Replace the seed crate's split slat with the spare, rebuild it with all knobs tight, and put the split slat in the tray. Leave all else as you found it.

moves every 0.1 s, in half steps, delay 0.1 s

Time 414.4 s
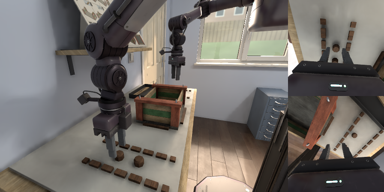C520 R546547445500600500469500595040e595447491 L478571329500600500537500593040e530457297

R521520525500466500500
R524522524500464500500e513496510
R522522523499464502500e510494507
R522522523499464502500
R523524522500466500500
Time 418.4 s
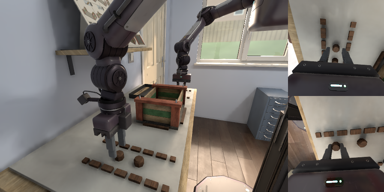C520 R560574461500600500407500538026e604456496 L478571329500600500537500593040e530456297

R500454491500488500500
R499458484501480498500
R498464479500472500500e484474492
R497470477500466500500e481474489
R497472474500464500500e479478488
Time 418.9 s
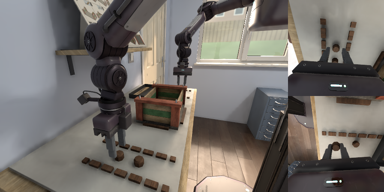C520 R559563457500600500402500520026e604449497 L478571329500600500537500593040e530456297

R497472474500464500500
R498470475500464500500
R497470474498466499500
R498472475498466499500
R497472474500464500500
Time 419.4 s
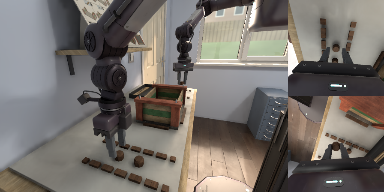C520 R557555450500600500401500486026e599443495 L478571329500600500537500593040e530457297

R497472472500464500500
R497470474500466500500
R497470474500466500500e480474482
R496470476500464500500
R496474476500464500500
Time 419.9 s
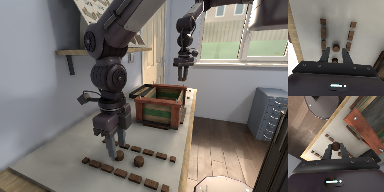C520 R555547443500600500412500453026e595437491 L478571329500600500537500593040e530456298

R498480475500466500500
R498486475499466502500
R497492474499464502500
R497496474500464500500
R498496475500466500500
